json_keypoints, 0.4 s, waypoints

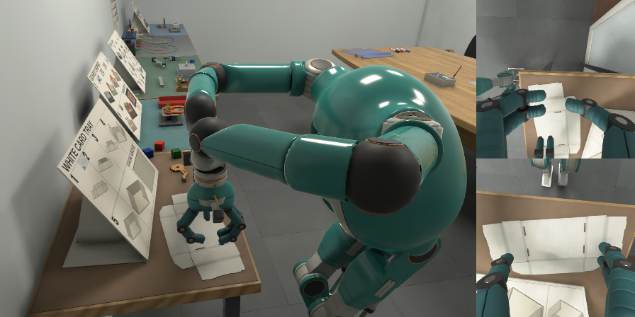R 464 25 98, 0 1 -100, -14 99 1, 126, tips 0 -75 146, 12 74 147, -12 74 147. L 470 222 123, 1 -1 -100, 100 0 1, 25, tips 0 22 130, 12 -21 131, -12 -21 131. Base. Camera 540 810 629, -18 -86 -47, -98 20 2
{"right": {"points": [464.1, 23.5, 218.0, 474.1, -47.6, 97.2, 453.0, 97.0, 98.8], "thumb": [0.0, -74.9, 145.6], "index": [11.5, 73.7, 146.7], "middle": [-11.5, 73.7, 146.7]}, "left": {"points": [469.0, 223.5, 242.9, 492.4, 222.4, 123.1, 447.0, 222.5, 122.8], "thumb": [0.0, 21.7, 129.8], "index": [11.5, -20.8, 130.7], "middle": [-11.5, -20.8, 130.7]}, "base": [0.0, 0.0, 0.000]}

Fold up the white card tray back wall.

{"right": {"points": [468.4, 27.2, 159.6, 477.7, -44.1, 39.0, 458.7, 100.7, 40.3], "index": [11.5, 73.6, 146.8], "middle": [-11.5, 73.6, 146.8]}, "left": {"points": [471.6, 225.0, 242.3, 493.7, 223.4, 122.2, 448.5, 223.9, 122.4], "thumb": [0.0, 21.7, 129.9], "index": [11.5, -21.0, 131.1], "middle": [-11.5, -21.0, 131.1]}, "base": [-0.2, 0.2, 0.000]}
